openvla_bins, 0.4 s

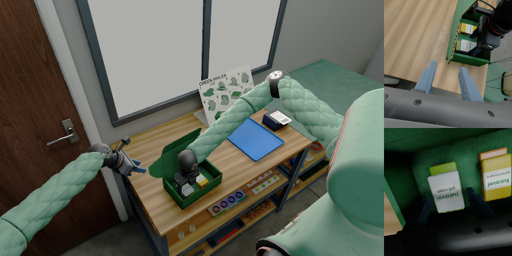R -27 275 1150, -6 69 72, 78 -42 47, 65. L -218 163 1025, 52 31 79, 61 51 -61, 40. Base. Camera 1022, 0 -75 -66

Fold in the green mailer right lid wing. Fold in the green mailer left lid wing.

164 69 97 125 95 113 150 128 128 127 128 128 128 94 128 128 128
